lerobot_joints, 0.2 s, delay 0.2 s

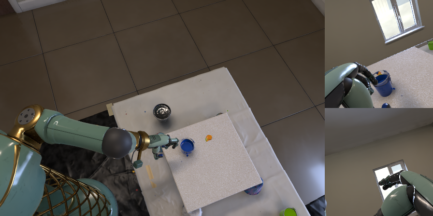R joints 144 88 39 133 25 -17 -48, 338 -94 484, -7 98 -18, 90 14 42, 81, tips 13 -10 103, 18 89 104, 3 89 105. L joints 108 5 -22 124 5 64 56, 389 330 169, 43 -8 -90, -54 -82 -19, 26, tips 13 -12 91, 13 -64 91, 5 -37 62. Torso joints 766. Camera 466 76 1112, -16 39 -91, 92 40 1
{"right_j1.pos": 143.8, "right_j2.pos": 87.5, "right_j3.pos": 38.5, "right_j4.pos": 133.4, "right_j5.pos": 24.6, "right_j6.pos": -17.0, "right_j7.pos": -47.5, "right_grip.pos": 100, "right_thumb_x.pos": 12.6, "right_thumb_y.pos": -10.2, "right_thumb_z.pos": 103.3, "right_index_x.pos": 17.8, "right_index_y.pos": 89.0, "right_index_z.pos": 104.3, "right_middle_x.pos": 3.4, "right_middle_y.pos": 89.5, "right_middle_z.pos": 105.3, "left_j1.pos": 107.8, "left_j2.pos": 4.6, "left_j3.pos": -21.5, "left_j4.pos": 124.0, "left_j5.pos": 4.7, "left_j6.pos": 63.6, "left_j7.pos": 56.0, "left_grip.pos": 32, "left_thumb_x.pos": 13.4, "left_thumb_y.pos": -11.7, "left_thumb_z.pos": 91.1, "left_index_x.pos": 13.3, "left_index_y.pos": -64.2, "left_index_z.pos": 91.4, "left_middle_x.pos": 5.2, "left_middle_y.pos": -36.7, "left_middle_z.pos": 62.5, "t1.pos": 766.1}

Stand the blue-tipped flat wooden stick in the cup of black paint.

{"right_j1.pos": 143.8, "right_j2.pos": 87.5, "right_j3.pos": 38.6, "right_j4.pos": 133.5, "right_j5.pos": 24.7, "right_j6.pos": -17.0, "right_j7.pos": -47.6, "right_grip.pos": 100, "right_thumb_x.pos": 12.6, "right_thumb_y.pos": -10.2, "right_thumb_z.pos": 103.3, "right_index_x.pos": 17.8, "right_index_y.pos": 89.0, "right_index_z.pos": 104.3, "right_middle_x.pos": 3.4, "right_middle_y.pos": 89.5, "right_middle_z.pos": 105.3, "left_j1.pos": 95.1, "left_j2.pos": -6.8, "left_j3.pos": -13.0, "left_j4.pos": 120.1, "left_j5.pos": 21.0, "left_j6.pos": 64.0, "left_j7.pos": 45.3, "left_grip.pos": 24, "left_thumb_x.pos": 13.3, "left_thumb_y.pos": -15.9, "left_thumb_z.pos": 90.7, "left_index_x.pos": 13.3, "left_index_y.pos": -61.2, "left_index_z.pos": 91.4, "left_middle_x.pos": 5.3, "left_middle_y.pos": -36.3, "left_middle_z.pos": 62.4, "t1.pos": 766.0}
